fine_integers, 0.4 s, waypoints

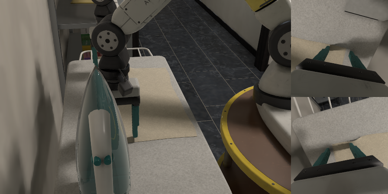R 558 -457 904, -1 0 -100, -100 0 1, 76. L 559 -76 904, -1 0 -100, 100 -1 -1, 76. Camera 595 588 1411, -14 -84 -52, -99 15 1
55796,-45708,90412,22103,-22191,-108,7591,55920,-7588,90357,-22227,-22108,58,7601

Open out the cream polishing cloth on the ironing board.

55698,-45765,89060,22107,-22197,-85,6291,55770,-7598,89044,-22128,-22200,57,6301
